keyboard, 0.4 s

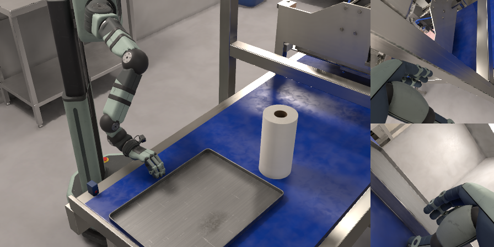R -120 1065 1201, 48 76 -44, 56 -65 -51, 37, tips 13 8 105, 18 58 105, 3 59 105, -10 59 103. L 45 584 1904, 0 100 0, -100 0 -4, 81, tips 13 10 103, 18 -89 104, 3 -89 105, -11 -90 102. Camera 1096, -2 58 81, 100 3 0

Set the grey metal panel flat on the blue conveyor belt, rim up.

R> a10 f5 w9 x11 thumb 0 10 0 L> s1
